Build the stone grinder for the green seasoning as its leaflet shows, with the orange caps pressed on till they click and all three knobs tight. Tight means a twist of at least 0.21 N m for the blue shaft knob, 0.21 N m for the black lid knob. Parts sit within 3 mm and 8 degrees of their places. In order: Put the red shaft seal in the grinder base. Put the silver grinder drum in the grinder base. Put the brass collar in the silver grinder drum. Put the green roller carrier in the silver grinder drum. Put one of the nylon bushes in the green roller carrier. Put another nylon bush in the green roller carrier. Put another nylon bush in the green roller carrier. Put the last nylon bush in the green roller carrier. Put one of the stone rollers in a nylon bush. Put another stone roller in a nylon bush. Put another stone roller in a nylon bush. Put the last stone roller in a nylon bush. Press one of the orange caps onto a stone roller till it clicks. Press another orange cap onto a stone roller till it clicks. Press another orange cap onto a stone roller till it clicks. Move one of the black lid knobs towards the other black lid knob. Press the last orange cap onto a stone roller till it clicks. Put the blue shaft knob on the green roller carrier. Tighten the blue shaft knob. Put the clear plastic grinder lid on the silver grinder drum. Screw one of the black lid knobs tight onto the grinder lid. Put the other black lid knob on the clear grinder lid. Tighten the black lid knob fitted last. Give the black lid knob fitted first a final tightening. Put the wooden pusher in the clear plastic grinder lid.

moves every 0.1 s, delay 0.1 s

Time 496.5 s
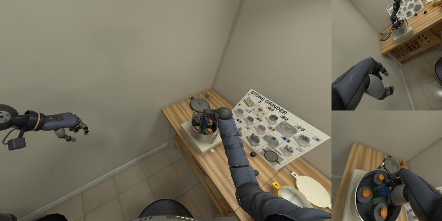C549 R561657363500600500498500600007t501530625i529560625m507544572r490541564l479541558e574629264 L410615315501600500424500435018t515477624i515429625m506457574r490459566l479461560e363545231 E500549

Rt513510497i492493496
Rt513511497i493492497
Rt512512497i494490497
R500500500t510513496i496489497
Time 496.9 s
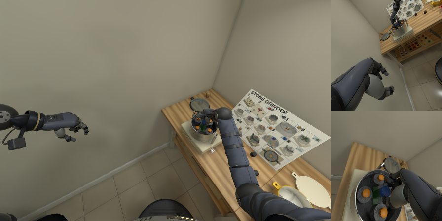C549 R561657363500600500498500600014t510526625i520566626m507544572r490541564l479541558e574629263 L410615314501600500424500435018t515477624i515429625m506457574r490459566l479461560e363545231 E500549

Rt504500500i496501500
Rt501497500i498504500
Rt501495500i500505500
Rt497497500i503504500
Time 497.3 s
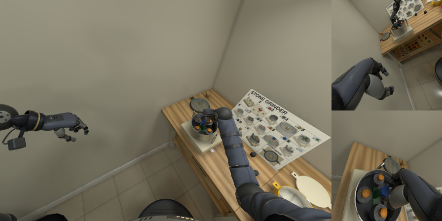C549 R561657363500600500498500600017t514524625i515568626m507544572r490541564l479541558e574629264 L410615314501600500424500435018t515477624i515429625m506457574r490459566l479461560e363545231 E500549

Rt491500500i510500500
Rt485505500i515496500
Rt485508500i515492500
Rt491509499i508492499
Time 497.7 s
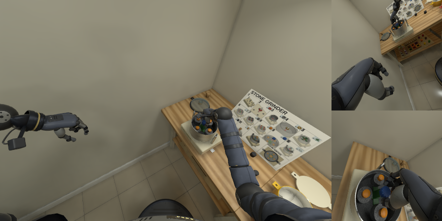C549 R561657363500600500498500600018t503524625i528569626m507544572r490541564l479541558e574629264 L410615314501600500424500435018t515477624i515429625m506457574r490459566l479461560e363545231 E500549

Rt501511499i500490498
Rt508513499i493488497
Rt510513499i492488497
Rt511508500i495493499
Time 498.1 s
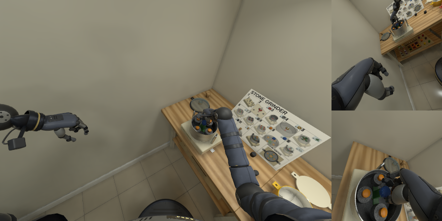C549 R561658363500600500498500600004t499532624i531559624m507544572r490541564l479541558e574629264 L410615315501600500424500435018t515477624i515429625m506457574r490459566l479461560e363545231 E500549

Rt511508499i495493498
Rt512508499i494493497
Rt512508498i493493497
Rt513509497i493493496
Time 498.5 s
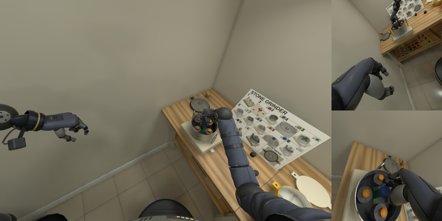C549 R561657363500600500498500600008t502530625i528561626m507544572r490541564l479541558e574629264 L410615315501600500424500435018t515477624i515429625m506457574r490459566l479461560e363545231 E500549

Rt513511497i493492497
Rt512512497i494491497
Rt511513496i495490497
Ri497489497
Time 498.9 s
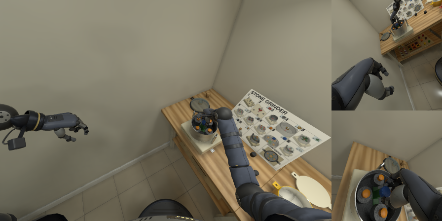C549 R561657363500600500498500600014t511526625i520565626m507544572r490541564l479541558e574629263 L410615314501600500424500435018t515477624i515429625m506457574r490459566l479461560e363545231 E500549

Rt502498499i497503500
Rt501496500i499506500
Rt498496500i501505500
Rt493498500i507502500
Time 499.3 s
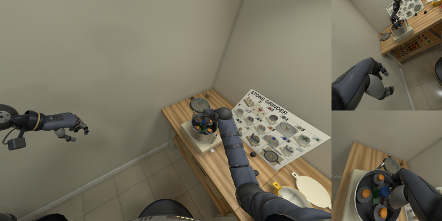C549 R561657363500600500498500600018t515523624i515569626m507544572r490541564l479541558e574629263 L410615314501600500424500435018t515477624i515429625m506457574r490459566l479461560e363545230 E500549

Rt486503500i513498500
Rt483507500i515493500
Rt488509500i511492500
Rt497510500i503491499
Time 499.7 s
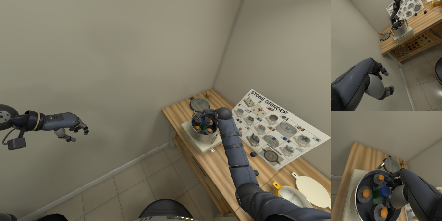C549 R561657363500600500498500600015t499525625i531567626m507544572r490541564l479541558e574629264 L410615314501600500424500435018t515477624i515429625m506457574r490459566l479461560e363545230 E500549

Rt506512499i496489498
Rt510513499i492487497
Rt511508500i494492498
Rt512507499
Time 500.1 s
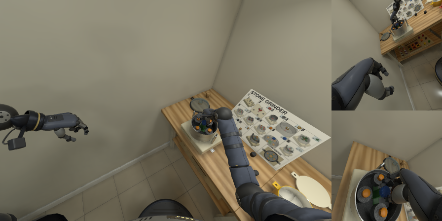C549 R561658363500600500498500600004t499532625i530559625m507544572r490541564l479541558e574629264 L410615315501600500424500435018t515477624i515429625m506457574r490459566l479461560e363545231 E500549

Rt512508499i495493497
Rt512509498i494493497
Rt512510497i493493496
Rt513510497i493492496
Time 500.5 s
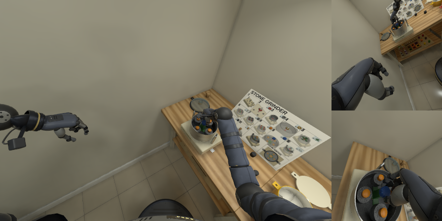C549 R561657363500600500498500600009t503529625i527561626m507544572r490541564l479541558e574629263 L410615314501600500424500435018t515477624i515429625m506457574r490459566l479461560e363545230 E500549

R500500500t512511497i493491497
Rt511513497i494490497
Rt510514496i496489497
Rt504500499i497502500
